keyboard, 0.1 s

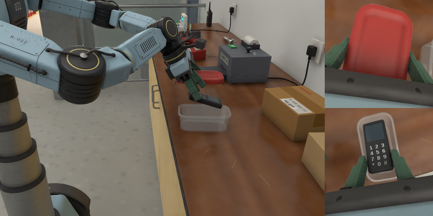R 103 364 824, 50 87 -2, -4 -1 -100, 45. L 140 385 998, 65 76 -3, -4 0 -100, 97. Camera 485, 0 45 89, 100 0 0

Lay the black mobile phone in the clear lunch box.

R> f3 x10 L> x10
